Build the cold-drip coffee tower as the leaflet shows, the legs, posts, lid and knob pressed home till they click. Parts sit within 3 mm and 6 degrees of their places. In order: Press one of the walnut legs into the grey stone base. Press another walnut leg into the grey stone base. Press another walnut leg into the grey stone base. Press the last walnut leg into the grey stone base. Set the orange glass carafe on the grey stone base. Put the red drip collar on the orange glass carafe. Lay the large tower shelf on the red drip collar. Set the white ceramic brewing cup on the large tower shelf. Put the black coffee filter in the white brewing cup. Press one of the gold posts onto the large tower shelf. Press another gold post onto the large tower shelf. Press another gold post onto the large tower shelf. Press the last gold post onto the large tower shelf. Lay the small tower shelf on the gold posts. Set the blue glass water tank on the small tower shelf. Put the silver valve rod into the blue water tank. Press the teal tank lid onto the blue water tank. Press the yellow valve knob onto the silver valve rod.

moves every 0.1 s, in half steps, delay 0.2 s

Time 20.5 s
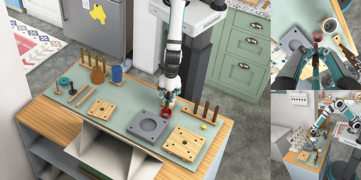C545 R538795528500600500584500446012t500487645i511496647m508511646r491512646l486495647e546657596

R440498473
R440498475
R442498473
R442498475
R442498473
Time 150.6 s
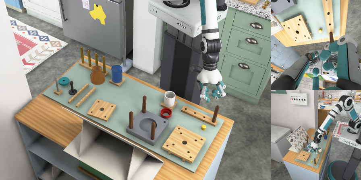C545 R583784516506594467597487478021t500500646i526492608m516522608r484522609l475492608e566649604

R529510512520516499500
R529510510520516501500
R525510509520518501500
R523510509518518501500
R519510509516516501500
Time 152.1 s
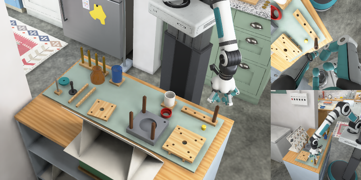C545 R596790521500600500584500446021t500500646i526492608m516522608r484522609l475492608e574660595

Rt500473509i509497521m506507521r494507521l490497521
Rt500441509i532490537m520527537r480527537l468489537
Rt500429501i547485533m529540533r471540533l452484533
Rt500442493i550484516m530542516r470542516l450484516
hold
Rt500483493m510513498r490513498l485495498
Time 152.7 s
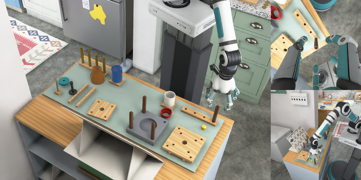C545 R596790521500600500584500446115t500436655i562480647m539553647r461553647l438480647e574660595

Rt500492497i505498499
hold
Rm500501500
hold
R500502502t500506500i496501500m497496500r503497500l504501500
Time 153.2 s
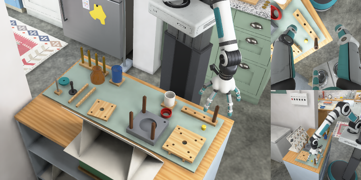C545 R596790521500600500584500446158t500410647i586472646m553572646r447573646l415472646e574660595

R500510502t500510500i492503500m495493500r505494500l507502500
R500520504t500511500i490503500m494491500r506492500l509503500
R500528504t500509500i490503500m494492500r506492500l510503500
R500532502t500506500i490503500m494492500r506492500l510503500
R500534502t500505500i490503500m494491500r506491500l510504500
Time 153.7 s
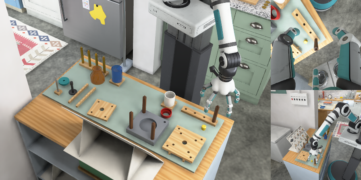C545 R597794521500600500584500446144t500421647i576475647m547565647r453565647l423475647e575662594

R500534502t500505500i489504500m493491500r507491500l510504500
R500536504t500506500i489504500m493491500r507491500l511504500
R500534502t500506499i489504500m493491500r507491500l511503500
R500534502t500507499i489503500m493491500r507491500l511503500
R500528500t500508500i489503500m493490500r507490500l511503500
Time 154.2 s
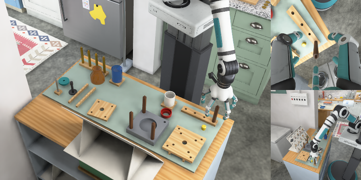C545 R597804521500600501584500446116t500431647i561480646m537552646r462552647l439480647e576667590

R498522502t500509500i489504500m493490500r507490500l511504500
R498512502t500509500i489504500m493490500r507490500l511504500
Rt500509500i489504500m493490500r507490500l511504500
Rt500509500i489504500m493490500r507490500l512504500
Rt500510500i489504500m493490500r507490500l512504500
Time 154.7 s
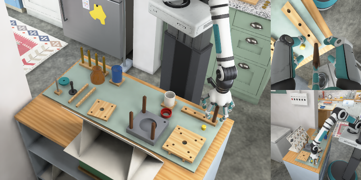C545 R597810521500600500584500446084t500443646i545486647m527538647r473538647l455485647e577672587

Rt500511500i489504500m493491500r507491500l512504500
Rt500511500i488503500m493491500r507491500l511504500
Rt500511500i488503500m493490500r507490500l511504500
Rt500511500i488503500m493490500r507490500l511503500
Rt500511500i488504500m493490500r507490500l512503500
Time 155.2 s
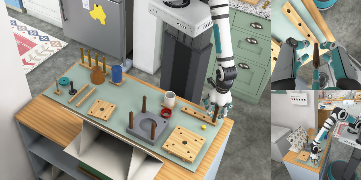C545 R597810521500600500584500446051t500460647i528491647m517524647r483524647l472491647e577672587

Rt500511500i494502499m497495499r504495499l506502499
Rt500511500i494502499m497495499r504495499l506502499
Rt500511500
Rt500505499i498501499m499499499r501498499l502501499
Rt500505497i490504495m493492495r506491495l511503495
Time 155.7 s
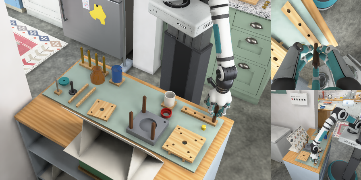C545 R597810521500600500584500446022t500477647i516495646m510513646r490514647l484495647e577672587

Rt500510492i480507487m487483487r512482487l521507487
Rt500517488i471510478m482476479r518475478l529510478
Rt500517489i469511476m482476477r518476477l531511475
Rt500516490m483477478
hold
Rl530512476
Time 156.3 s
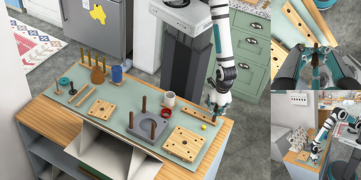C545 R597810521500600500584500446011t500484643i513495645m507510644r492509645l487495646e577672587

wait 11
Rt500515491r518477478
hold
hold
Rt500509500i499500500m503505500r496505500l501500500
hold
Rt500509500m504505500r496505500l501500500
Rt500509499i497498499m505503500r496503500l502498499
Rt500504501i498499498m503499498r498499498l502499499
Rt500499502i499499499m500495497r501495497l501499499
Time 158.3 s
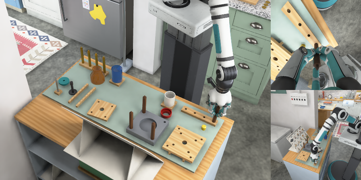C545 R597810521500600500584500446018t500490645i513495646m511516645r488516646l486495646e577672587

Rt500494500m495495499r505495499
Rt500493499m494497500r506497500
Rt500492499m492498500r507498500
Rt500495499i499501500m491498499r508498499l500501500
Rt500500501i499503500m491497498r509497498
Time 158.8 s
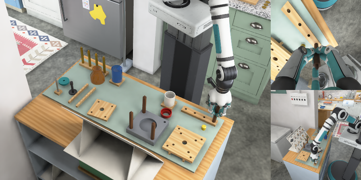C545 R597810521500600500584500446018t500486646i513494645m512514645r488513645l487494646e577672587

Rt500503501i499505500m493496497r507496497l501503500
Ri498506499m497495496r504495496l502505500
hold
Rt500503499i497499498m505499499r496500499l502500499
Rt500505498i495496497m508500499r493501499l503498497
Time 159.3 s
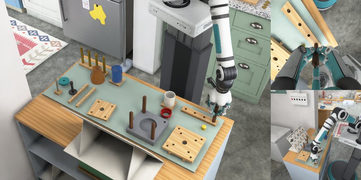C545 R597810521500600500584500446015t500484648i515497647m506513645r493513645l485496647e577672587

Rt500506497i494494497m510500500r491501500l503496498
R500496502t500507496i493495496m507499499r493500499l504495497
R500492502t500504498m500499500r497499500l504497497
R500490504t500499500i499501500m495500501r504499501l501501500
R500488504t500498501i501502502m492498501r508498501l500502502
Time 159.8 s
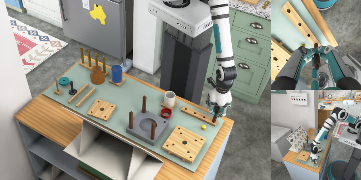C545 R597810521500600500584500446020t500488646i511493644m516512644r484513644l487493645e577672587

R500488504i501502502m493497500l499503502
R500488504i501502501m493498500r508498500
R500488504m491499500r509499500l501503500
R498486502i500503500m490499500r509499500l502504499
R498488502i499504500m491498499r508497498l503505498
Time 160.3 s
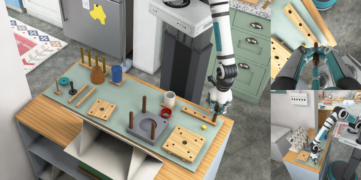C545 R597807521500600500584500446016t500486647i514495647m510512646r490514647l485494647e576670588

Rt500502499i498504499m494496497r506493496l505504496
Rt500503499i496502499m498495497r501495497l506503496
hold
R500496502t500502499i497497498m506500499r495498498l503497499
Rt500503498i498495498m509501500r493497499l504496499
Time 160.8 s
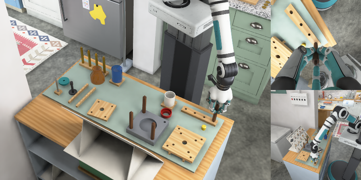C545 R597806521500600500584500446015t500485647i515497647m507513648r493514648l485497647e576669588

Rt500504498i498493499m510500500r493496499l505495499
Rt500505497i497495498m504499499r497496498l506497498
Rt500502499i498499499m496499499r503498498l503500499
Rt500500501i500503500m493499499r505501500l500502500
Rm493499499r507503501l499502500
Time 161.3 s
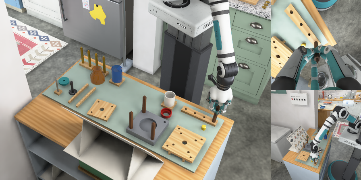C545 R597806521500600500584500446018t500487646i513492646m516513647r486509646l488493646e576669588

Rt500499500i500503500m490498498r510503500l499502500
R500500504t500499500i499504500m489499499r511501500
R500502504i499505499m489499498r512500498l500502499
R500504502i498505499m490496497r508495497l501504499
R500504502t500501499i496504498m496495497r502495497l502504498
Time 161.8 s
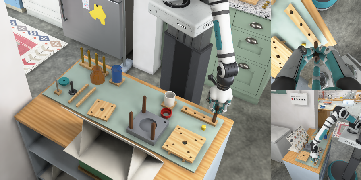C545 R597806521500600500584500446016t500485647i514495647m507515648r494515648l486494647e576669588

R500506502i495502498m500496498r499496498l503504498
R498506502
R498506502i498496500m503497498r498497498l502499500
Rt500503499i498494499m504497498r496495497l504498499
Rt500504500i497492499m505496498r495494498l506497499
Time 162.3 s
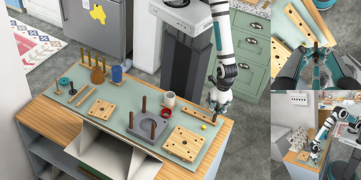C545 R597807521500600500584500446015t500485647i514498647m507513647r493514647l485497647e576670588

Rt500505499i496494497m503496498r496493497l508498498
Rt500505499i495498497m499496498r500494498l508499497
Rt500505498i496503498m494497499r505497499l506502497
R500498504t500503498i499503499m494498499r505499500l504502497
Rt500501500i500501500m498499500r501500500l501501500
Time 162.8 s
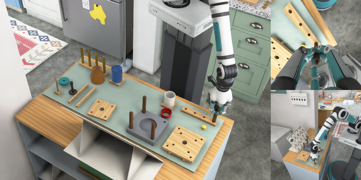C545 R597808521500600500584500446015t500486648i513491646m513511646r487508645l488493647e576670588

Rt500499500i500498500m501499499r499500499l499499500
Rt500498500i501498500m501500499r499501499
Rm501500499r499501499l499499500
Rt500498500i501499500m501501500r499502500l499499500
Rt500497500i503499500m502503500r498503500l497499500
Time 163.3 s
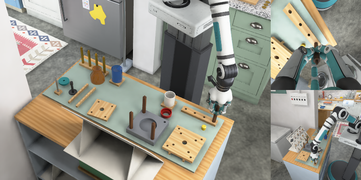C545 R597808521500600500584500446017t500485647i514491646m514512647r486509645l487493647e576670588

Rt500493500i507499500m503506500r497507501l492499500
Ri506501500m501506500r499507501l493500500
Rt500496499i504503500m499504500r501506501
Rm498502500r502503500
Rm498500500r502501500
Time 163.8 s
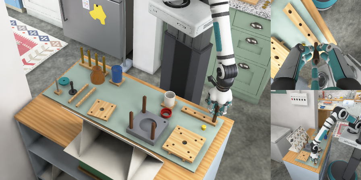C545 R597808521500600500584500446029t500478647i520490646m516517646r484516646l480492647e576670588

Rl500501499
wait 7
Rt500503500i498501500m498498500r502498500l502501500
R500498504t500505500i496502500m497497500r503497500l504501500
Rm497497500
Rt500505500i496502500m497496500r503497500l504501500
Rt500505500i496502500m497496500r503497500l504501500
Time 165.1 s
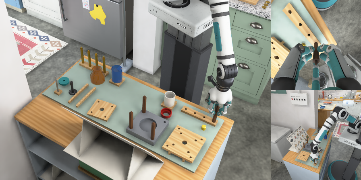C545 R597808521500600500584500446023t500481646i519494646m512516647r488516646l482494646e576670588

Rt500505500i496501500m497496500r503496500l504502500
Rt500503500i495501500m497496500r503496500l504502500
Rt500499500i495501500m500500499r499500500l500501500
Rt500504498i496501498m497495497r503496497l504501498
Rt500508496i492503495m494491494r506492494l509503495
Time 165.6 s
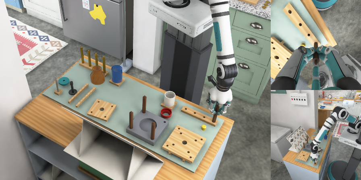C545 R597808521500600500584500446016t500485647i514495647m509513648r491513648l485495647e576670588

Rt500509495i491503493m493490493r508490493l512503493
Rt500507497i493503495m494492495r506492495l509503495
hold
Rt500506497
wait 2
Rt500507496i492503495r506492495l509503495
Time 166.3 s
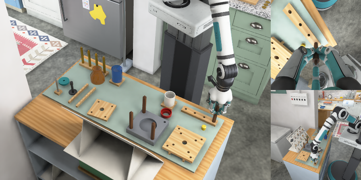C545 R597808521500600500584500446014t500486647i514496646m509512647r491513646l486495646e576670588

hold
Ri491503495m493491494
Rr507491494l510503494
hold
R500496504t500508496
R500492504m493490494
R500488502i490503495l511503494
R500486502r508490494
R500486504t500508495i490504494m492490493
R500486504r508490493l511504493
R500486502t500509495
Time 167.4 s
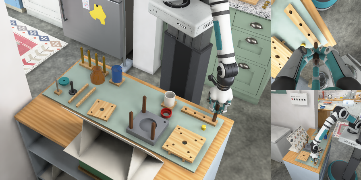C545 R597806521500600500584500446014t500486647i513496646m509512647r491512646l486495646e576669588

R498486502
R498488502
R500490502
hold
hold
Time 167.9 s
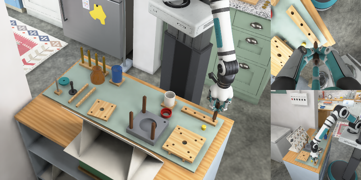C545 R597803521500600500584500446013t500486646i513496646m509512647r491512646l486495646e576667590

hold
R496486502
R490472503
R476468503
R462472502
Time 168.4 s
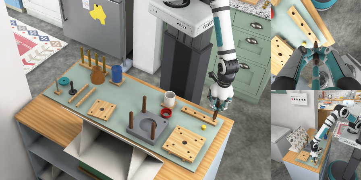C545 R597801521500600500584500446014t500487646i513496646m509512647r491512646l486495646e576666590

R452482499
R446490495
R444498495
R444500497
R444500499
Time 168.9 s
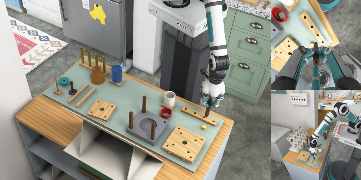C545 R585796520500600500584500446013t500487646i513496646m509512647r491512646l486495646e570662592

R446498499
R448496499
R448496499t500508496i489504493l510503495
R448498497
R448498497
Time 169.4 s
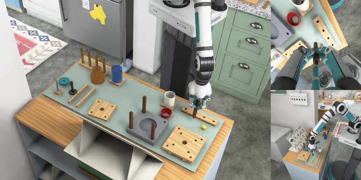C545 R570796519500600500584500446014t500487646i514496646m509512647r491512646l487496645e563662591

R446498497
R446498499
R448496499
R448496501
R446498501
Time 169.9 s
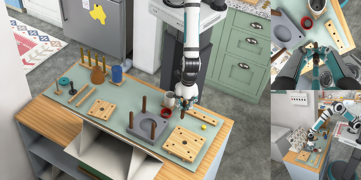C545 R555796517500600500584500446014t500487646i513496646m509512647r491512646l487495646e556662590

R446500499
R446502499i490505494r509491493
R450504499
R464508500
R480512501
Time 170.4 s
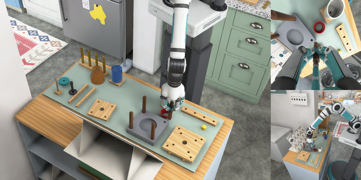C545 R541797516500600500584500446014t500487646i513496646m509512647r491512646l487495646e549663590

R492508502
hold
hold
hold
hold
R500500502
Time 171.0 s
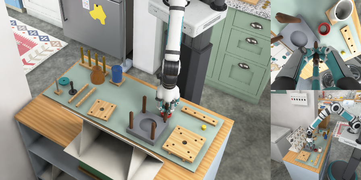C545 R537799515500600500584500446014t500487646i514496646m509512647r491512646l487495646e546665589

R498502504498500498500
R498504504
R498504504
R500504504
R500504504
R500504504
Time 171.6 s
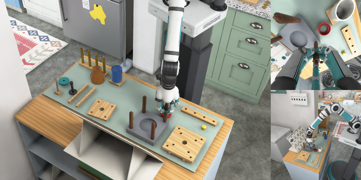C545 R536800516501600500584499446014t500487646i514496646m509512647r491512646l487495646e545666588

R500504502
R500504502
R500504504
hold
Rm491489493r510491493l509504495
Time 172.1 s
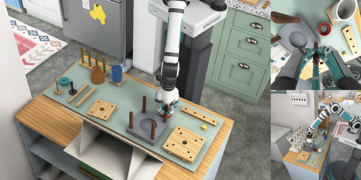C545 R536802516501600500584499446014t500487646i514496646m509512647r491512646l487495646e545667587

hold
hold
Rt500513492i483508488m486483486r514485487l516506490
Rt500519487i475510481m481476478r519478479l524508482
R500500502t500520487i474511480m481475477r519477478l525508482
R500502502r519477479
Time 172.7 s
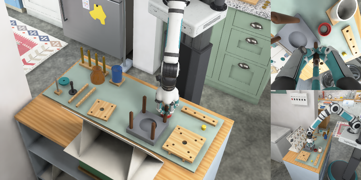C545 R536802516501600500584499446013t500487646i513496646m509513647r492513646l487496646e545667587

R500502504t500519488i475510481
R500502504m481476478
hold
R500502502
R500504502
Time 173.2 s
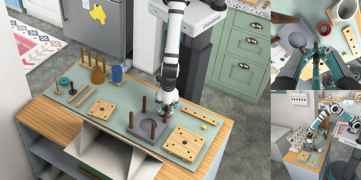C545 R536803516501600500584499446012t500488646i513496645m509512647r492512646l488496645e545667587

R500506502
hold
R500504504
hold
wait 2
R500502504
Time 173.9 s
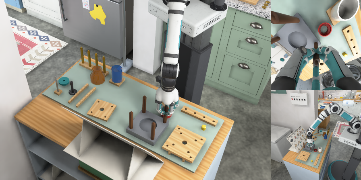C545 R536803516501600500584499446012t500488646i513496645m509512646r492512646l488496645e545668587

R500500504
R500498504
R500496504
R500494504
R500492504i475511481l523508484
hold
Rm480476477r520478478l524508483
hold
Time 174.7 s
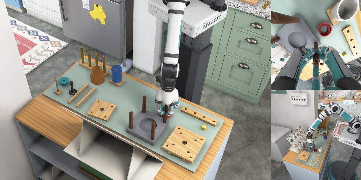C545 R536803516501600500584499446012t500488646i513496645m509512646r492512646l487496645e545667587

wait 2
R500494502t500510495i487506492m489487491r511488491l513504493
R500496502t500501500i499500500m500499500r500499500l501500500
Rt500499500i501500500m500501500r500501500l499500500
Rm500500499r500500499
Rt500500499i500500499m500500499r500500499l500500499
Rt500499499i500500499m500500499r500501499l499500499
Rt500495499i504499499m502504499r498504499l496499499
Rt500489500i509497500m505507499r494508500l490497500
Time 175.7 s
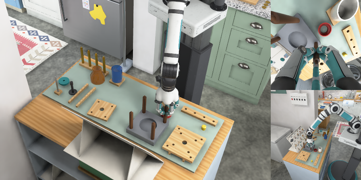C545 R536803516501600500584499446017t500485647i515495646m510514647r490514647l485495646e545667587

Rt500488501i512496501m506509500r493509501l488496501
Rt500488501i513496501m507509501r492509501l488496501
Rt500489501i512496501m507509501r493509501l488496501
Rt500491500i509497500m506507500r494507500l491497501
Rr497505500
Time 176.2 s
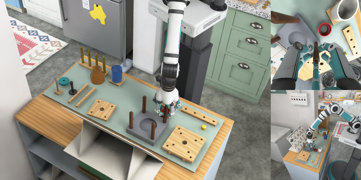C545 R536803516501600500584499446040t500473647i526492646m516522646r484523647l474492646e545667587

R500494504
R500476504
R500452504
R498428504
R493420510502500502500
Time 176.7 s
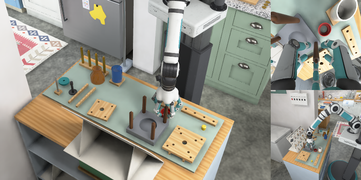C545 R536801516501600500584499446057t500464647i535489646m522529646r479530647l466489647e545666588

R472440530
R453466549
R441484560500498500500
R438494562
R437498560500498500500
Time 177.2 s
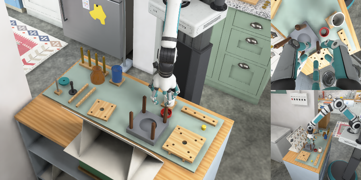C545 R531786521500600500584500446058t500464647i535489646m522529646r479530647l466489647e544656597

R437500560
R438498562502498500500
R436494564
R438494566500498502500
R440496566500496502500
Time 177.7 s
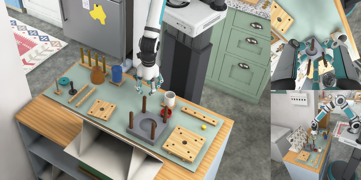C545 R513785537501600500585500448058t500464647i535489646m522529646r479530647l466489647e536650605

R440498566
R438498564
R436496562500498500500
R436496562
R438500562
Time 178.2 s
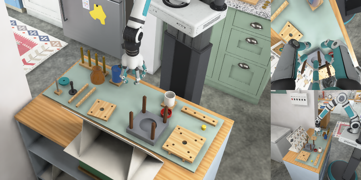C545 R496785554500600500586500450058t500464647i535489646m522529646r479530647l466489647e529647614

R440504562500498502500
R440504564
R440504566502498500500
R440506566
R440506566500498502500
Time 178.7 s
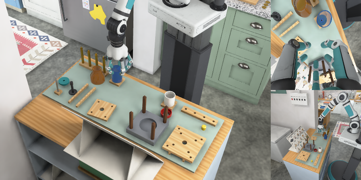C545 R478785570500600500587500451058t500464647i535489646m522529646r479530647l466489647e522646621

R440506566500498502500
R440508566
R442516562500498500500
R447524557
R462524542
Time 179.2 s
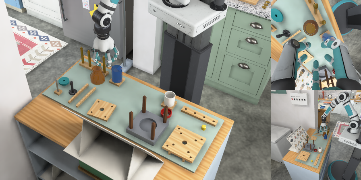C545 R461788587500600500588500453058t500464647i535489646m522529646r479530647l466489647e513647627

R480522527
R493512512
hold
R500498502
hold
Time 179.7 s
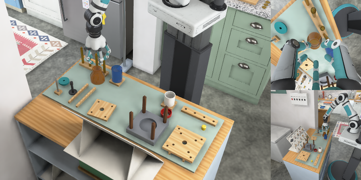C545 R452794596501600500589499453058t500464647i535489646m522529646r479530647l466489647e506651629

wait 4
R502498500
hold
hold
hold
R500504502
